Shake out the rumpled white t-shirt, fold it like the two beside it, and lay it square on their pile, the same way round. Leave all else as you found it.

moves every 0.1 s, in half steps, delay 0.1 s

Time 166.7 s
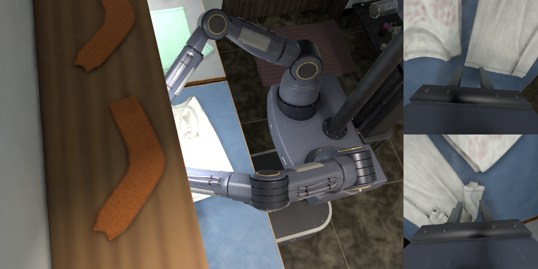C564 R479848414492600501401492513040e528754468 L505851357511599507583488554038e561750331

hold
hold
hold
hold
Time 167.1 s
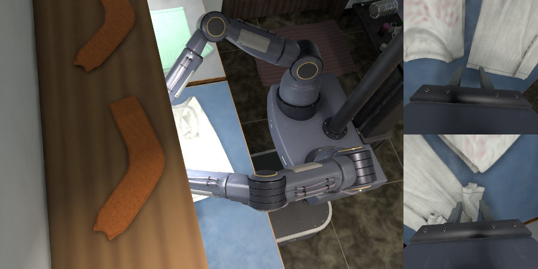C564 R479850414491600501402491515040e528755467 L504852357510599506583488554038e560751331

hold
R501498499 L503498497
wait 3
R503506500 L503504500
R504514499 L503512500
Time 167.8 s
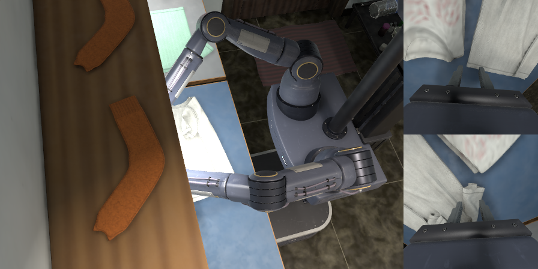C564 R479850413491600501402491515040e528755467 L504852357510599507583488554038e560751331

R504522499 L504522499
R504528499 L504528499
R506532500 L506528500
R506534500 L507530499
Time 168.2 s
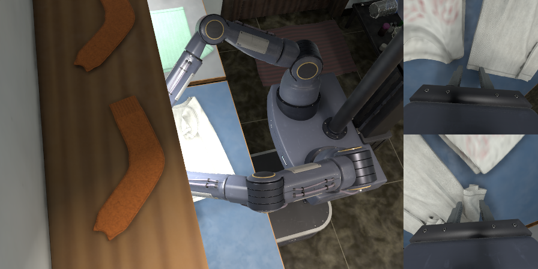C564 R479854413491600501402491515040e527757466 L504857357511599507583488554038e559754331

R506534500 L507530499
R506532500 L504528499
R504526501 L503522500
R503518500 L503514500
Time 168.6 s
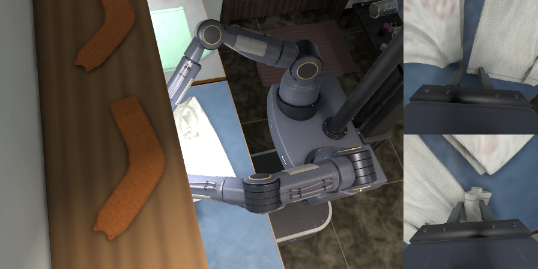C564 R480862413491600501402491515040e525761465 L505864356511599507583488554038e558757331

L503508500
hold
hold
hold
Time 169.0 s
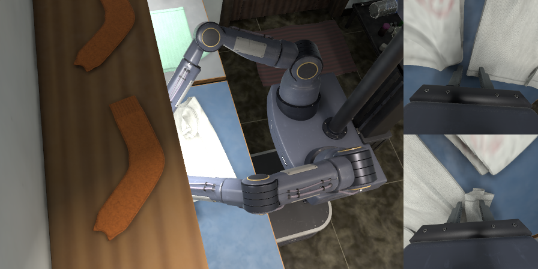C564 R480865413491600501402491515040e525763464 L505866356510599506583488554038e558759332

R503498500500500500497 L503498500500500500497
hold
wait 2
R500498500500500500497
L500498500500500500497
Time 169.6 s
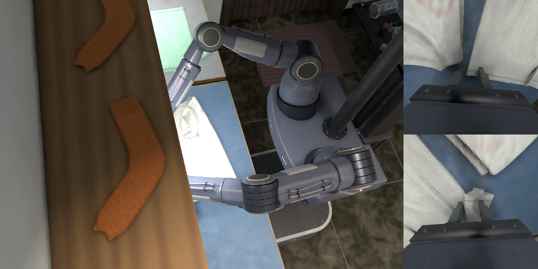C564 R480865413492600501402491515037e525763464 L505866356511599506583488554035e558759332

R503500500500500500497
L503498500500500500497
R503498500500500500497
L503498500501500501497
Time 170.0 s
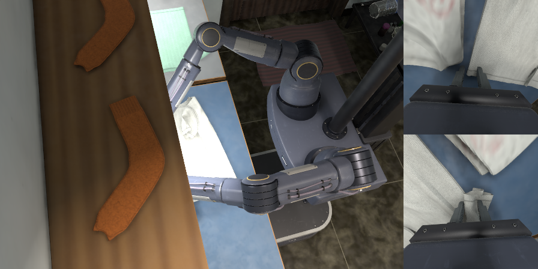C564 R480865413492600501402492515031e525763464 L505866356511599506583487554029e557759332

R501498499499500501497
L501498499500500500497
R501498501500500500497
L501500501500500500497
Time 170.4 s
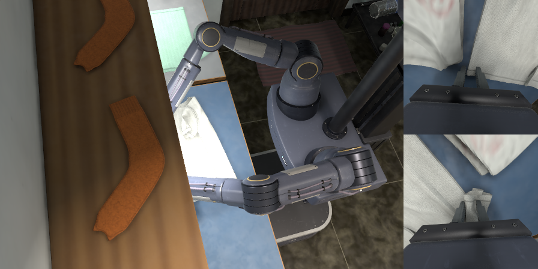C564 R480865413491600501402491515025e525763464 L505866356510599507583488554023e558759331

R503498500500500500497
L503498500500500500497
R503498500501500501497
L501498499500500500497
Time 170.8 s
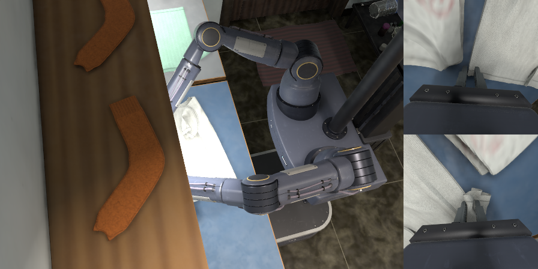C564 R480865413492600501402491515019e525763465 L505866356511599507583487554017e558759331

R501498499500500500497
L501500501500500500497
R501498501500500500497
L503498500499500501497
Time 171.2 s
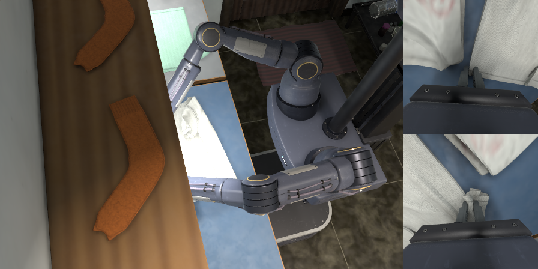C564 R480865413491600501402491515013e525763464 L505866356511599507583487554011e557759331

R501498501500500500497
L503498500500500500497
R503500500500500500497
hold
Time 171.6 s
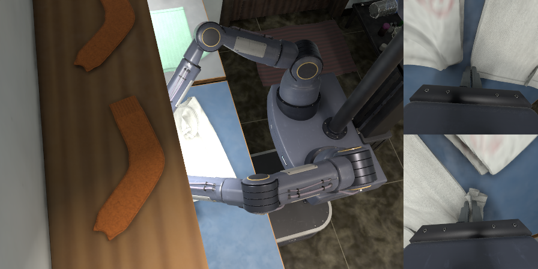C564 R480865413491600501402491515006e525763464 L505866356510599506583488554003e558759332

hold
hold
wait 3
R496492501499504501500
R489486506497506500500e500506508
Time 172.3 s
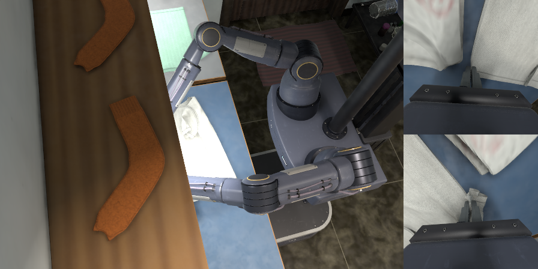C564 R480865413491600501402491516005e525763464 L505866356511599507583487554003e558759332

R482480510496510501500e500504511
R477474511496512501500e500500508
R475470511496514501500
R473474513496514501500
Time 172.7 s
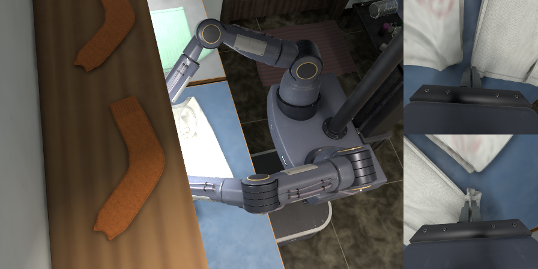C564 R476860415491600499403491524005e525762467 L505866356511599507583487554003e558759332

R472486514494516503500 L501498499
R469496517494520503500
R466502520496522504500
R466506523496522504500
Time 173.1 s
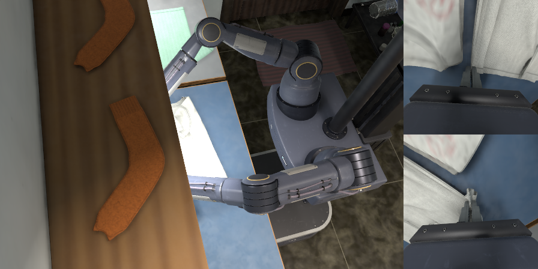C564 R469858418490599495407492537005e526763468 L505866357510599507583487554003e558759332

R465506524496524504500
R463504525497522506500
R470502524497518506500
R477500523500514506500
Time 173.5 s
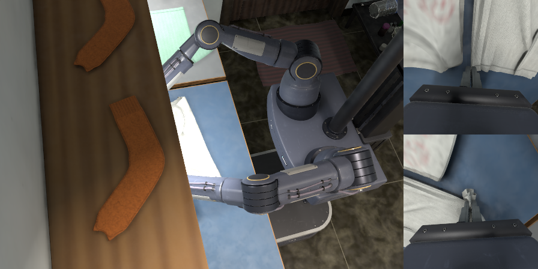C564 R462859420487599492414493551005e525766469 L504865358509599508583488554002e558759332

R484498518501508504500
hold
hold
hold
R494496511506496503500 L507498490496502499500
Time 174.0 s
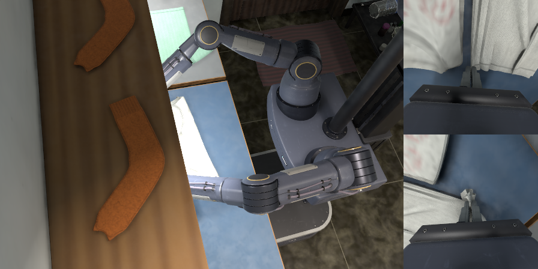C564 R461860421487599491417494555005e525767469 L504865358509599508583488554002e558759332

R497496508506492503500 L506492494494502500500
R500494503507486501500 L504486501492504503500
R503492500507482501500 L501482507492506503500
R504492496506480500500 L500478508493506504500
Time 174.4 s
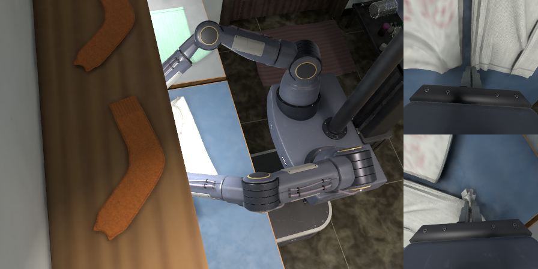C564 R461859420488599491413494549005e525767469 L504863359507600507584490553002e558757333

R506494494506478500500 L497478508494508506500
R507494493504478499500 L493478507494508506500
R509494494504478499500 L489478506496508504500
R510494496504478499500 L484478501497508503500
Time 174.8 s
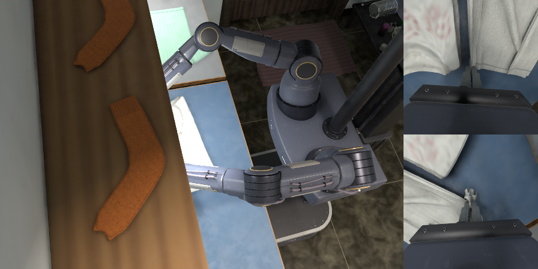C564 R462858419490599492406494535005e525767467 L502859362503600503587496549002e558753336

R513494496504476499500e500510503 L479476499497510503500
R510492496503478500500e499508501 L477476497497508503500
R510494496501480499500 L480478497497508503500
R510492496501482499500 L484482496500508503500
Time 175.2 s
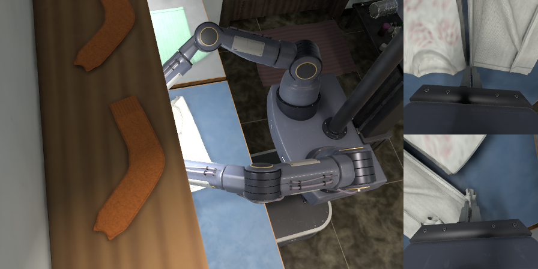C564 R464857418492599493402494519004e525768468 L497854362502600501590498543002e558752337

R508494497501486499500 L490488496500506503500
L494492497
hold
hold
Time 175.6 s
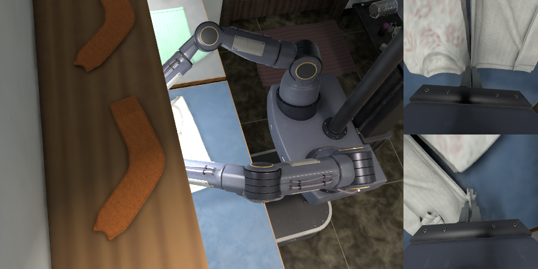C564 R465856417494600493401495509004e525768468 L494852361500600500592500539002e558752338

hold
R507498501501496504500 L507500501499500504500
R514496506501492507500 L514500503496500507500
R521492510503488511500 L520500506494500511500
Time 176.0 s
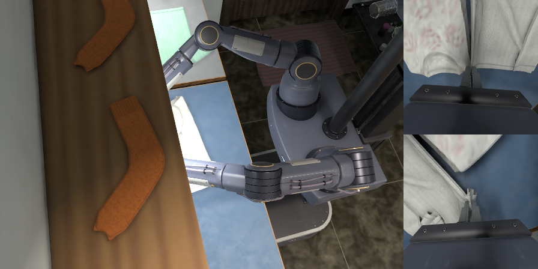C564 R466856417493600494401493507004e525767468 L495852362498600499592502539002e558751338

R527488513503484514500 L523502509493500516500
R528490511503484517500 L525504509493500518500
R530492510503484517500 L524504510493500518500
R531494509503482517500 L524504510494500517500
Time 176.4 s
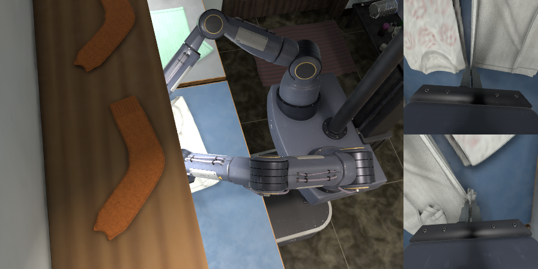C564 R471855420482598494402482496004e527759474 L500853363486599494591515539002e560744340

R531496509501484516500 L523506509493500518500
R530500510501486516500 L523508509491500517500e506476542
R527504513500486517500 L523510509493500516500
R525506511500484517500e510484516 L524512507493500516500
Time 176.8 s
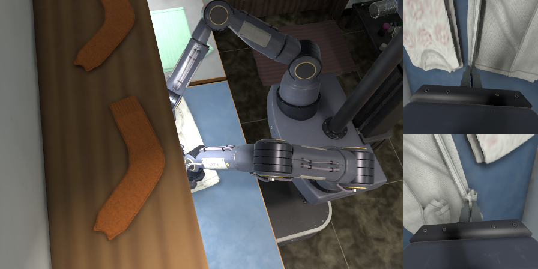C564 R477855422471595492406470484004e531752477 L504855366474596488588528538002e562737348

R527506510499486516500 L525512509493500518500
R528508509499486516500 L523512509493500518500
R527506510499486516500 L521514507493500516500
R524508507497488514500 L523516506493500513500
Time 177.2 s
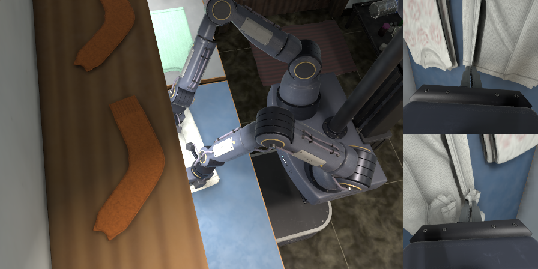C564 R483856425461591487413459475004e533748480 L509858367462591484584541536002e564733368

R520510509497490511500 L521512504494498511500e557568711
R520510509497490511500 L516506504494498514500e570594693
R523510509496488516500 L511504506494500517500e573606656
R521510504496488516500 L513506504494500517500e560594603
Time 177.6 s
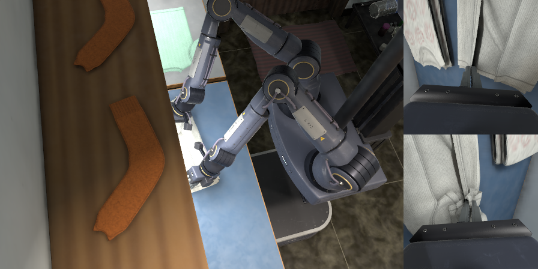C564 R487859427454587482419450469004e534750485 L512861369454586480579551534002e575746410

R518510504496490513500 L514508503494500514500e549574569
R513504501496492510500 L510506501496500510500e534552543
Le515528518
R503500500
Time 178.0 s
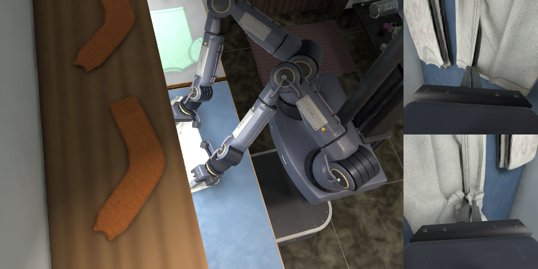C564 R490861428448582475426443466004e536757495 L514862370447581477575558532002e586762426

hold
L503498497
R503498500500500500520 L503498497500500500520
hold
R501496499 L501498499501500499500
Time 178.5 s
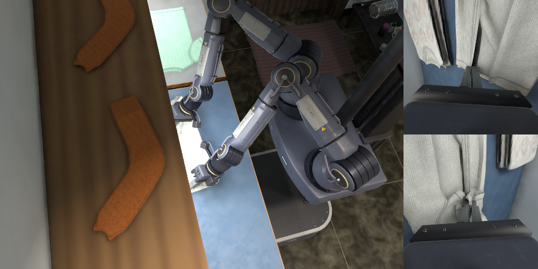C564 R490861428448582475426443466004e536757495 L514862370447581477575558532002e586763427

hold
R501496499 L503496500501500499500
R504494501501500499500 L506494500500500497500
R507488501503500494500 L508492500501500496500
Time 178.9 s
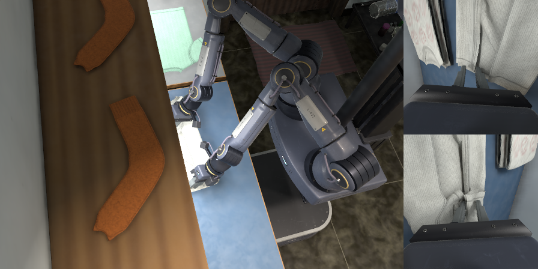C564 R490860428448582475426443466024e536757495 L515862370448582478576557532022e586762426

R513484501506500492500 L513488501503500492500
R517478503506500489500 L517480503506498486500
R520472506507500484500 L523476506509498483500
R520468509509500483500 L527476504507500482500e447374350
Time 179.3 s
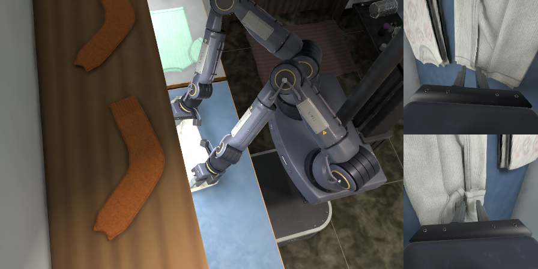C564 R493857429454586478422450464024e537749491 L517859371455587480580550535022e582750419

R518468507507500484500e516432451 L527488507506500483500e430388293
R511472503506500489500e516450462 L513484507506502489500e438430271
R507474501504500490500e514466477 L501466501506500492500e465460292
R508476503504500490500e513480496 L499460499504500493500e491478366
